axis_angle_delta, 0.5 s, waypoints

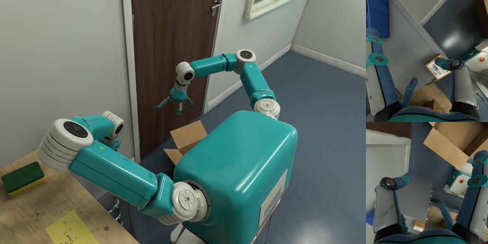R 505 -206 745, 14 11 -98, -87 49 -6, 77, tips 0 -45 123, 96 0 108, 0 45 123, -89 0 114. L 501 202 740, 28 -2 -96, 4 -100 3, 54, tips 0 29 123, 96 0 108, 0 -38 123, -96 0 108. Camera -133 567 1545, 45 -60 -66, -76 -65 7

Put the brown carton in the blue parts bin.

right position: 0.0 0.0 0.0; gripper: 7.8; thumb: 0.0 0.0 0.0; index: 0.0 0.0 0.0; middle: 0.0 0.0 0.0; ring: -0.4 0.0 -0.4
left position: -3.2 -0.4 -0.2; rotation: 0.37 0.11 -0.92 4.8; gripper: 5.4; thumb: 0.0 0.0 0.0; index: 0.1 0.0 0.1; middle: 0.0 0.0 0.0; ring: -0.1 0.0 0.1
